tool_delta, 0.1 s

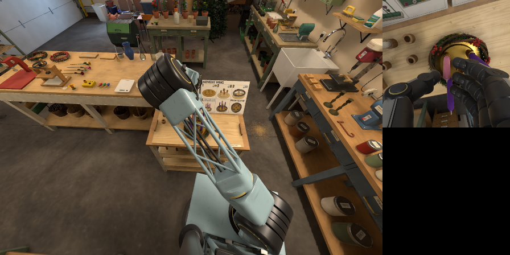R 14 752 681, 0 100 0, 94 0 -34, 21, tips 0 -23 176, 30 19 177, 0 22 179, -30 18 177. Camera 964, 0 83 56, 100 0 0

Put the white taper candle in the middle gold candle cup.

R503478468500500504518t500490500i500511501m500509500r500512501
